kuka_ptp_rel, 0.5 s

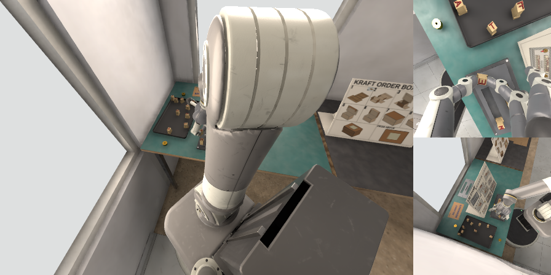R joints 5 -4 -33 135 -5 53 22, 360 -192 91, 14 8 -99, 17 -98 -6, 15, tips 0 -21 175, 30 99 175, 0 18 178, -30 100 174. Torso joints 619. Base. Head -42 54. Camera -6 107 679, 43 -40 -81, -68 -74 0

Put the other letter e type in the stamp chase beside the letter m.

PTP_REL {A1 7.98, A2 0.80, A3 -13.74, A4 -0.82, A5 -4.80, A6 9.35, A7 -44.67}
GRIP(0.2)
SET_ring({ring_x 0.0, ring_y -5.3, ring_z 1.4})
